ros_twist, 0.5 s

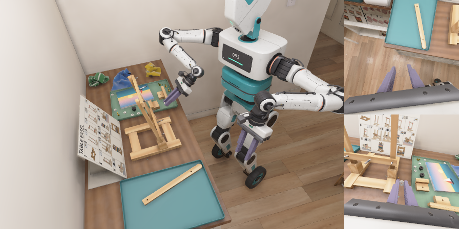R 490 -196 112, 74 -26 -63, -33 -94 0, 16. L 490 381 208, 26 -1 -97, -4 -100 0, 42. Base. Camera 1036 746 1042, -38 -62 -69, -81 59 -9

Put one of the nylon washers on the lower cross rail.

right_twist: {linear: {x: 0.077, y: 0.050, z: 0.025}, angular: {x: -0.19, y: -0.58, z: 0.00}}
right_gripper: {position: 0.012}
left_twist: {linear: {x: 0.000, y: 0.000, z: 0.000}, angular: {x: 0.00, y: 0.00, z: 0.00}}
left_gripper: {position: 0.042}
cmd_vel: {linear: {x: 0.000, y: 0.000}, angular: {z: 0.000}}
